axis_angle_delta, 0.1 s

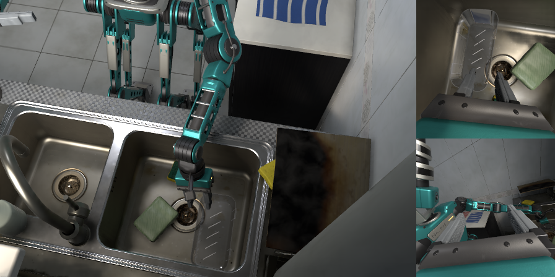R 381 -71 1179, -31 95 -7, 94 29 -16, 94. L 649 348 706, 39 18 -90, 3 -98 -18, 44. Camera 948 462 1883, -39 -10 -92, -19 98 -2

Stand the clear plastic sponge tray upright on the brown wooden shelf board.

right position: 0.0 0.0 0.0
left position: 0.0 0.0 -0.3; rotation: -0.30 -0.81 0.51 0.1
